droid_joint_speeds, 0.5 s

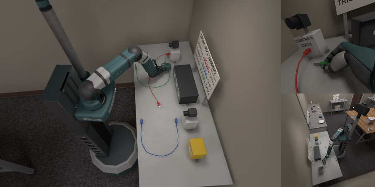R joints -50 79 81 -45 69, 490 566 871, -2 85 -53, 100 3 0, 3, tips 16 31 124, 17 55 126, 6 44 70. Torso joints 778. Base. Camera 437 -488 2024, -11 53 -84, 99 10 -6

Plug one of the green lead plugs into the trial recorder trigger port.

[0.02, -0.18, 0.22, -0.01, 0.13, 1.00, 0.000, 0.009, -0.002, 0.002, -0.010, -0.005, 0.001, 0.000, -0.009, 0.000, 0.000, 0.000, 0.000]
